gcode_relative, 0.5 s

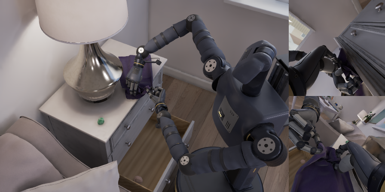R 414 -438 759, 21 21 -96, 54 79 29, 23, tips 15 29 123, 23 66 125, 6 67 124, -10 40 64, -21 39 58. L 339 -414 772, 50 -87 5, 85 50 18, 0, tips 13 -40 125, 24 -48 125, 6 -50 127, -10 -43 56, -22 -42 51. Camera 691 662 2007, -19 -63 -75, -96 28 1

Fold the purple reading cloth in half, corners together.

T1 G91 G1 X3.7 Y5.3 Z1.8 A0.2 B-0.1 C-0.1 S35.2
T1 M100 (thumb) -0.6 -13.6 2.2
T1 M100 (index) 0.7 6.5 0.8
T1 M100 (middle) 0.0 4.9 1.8
T1 M100 (ring) 0.0 0.0 3.8
T1 M100 (little) 0.0 0.0 2.6
T2 G91 G1 X0.8 Y0.4 Z0.0
